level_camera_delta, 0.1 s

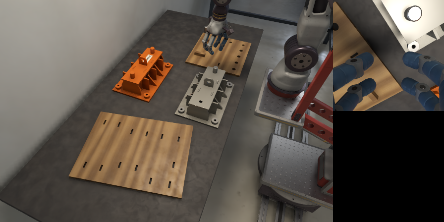R 222 672 980, 0 100 -1, -83 -1 -56, 34, tips 19 -25 147, 18 25 147, -18 24 147, -18 -25 147. Base. Camera 840, 0 75 66, 100 0 0

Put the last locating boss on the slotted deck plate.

R504507559501505499501t500499500i500501500m500500500r500500500 B500500500
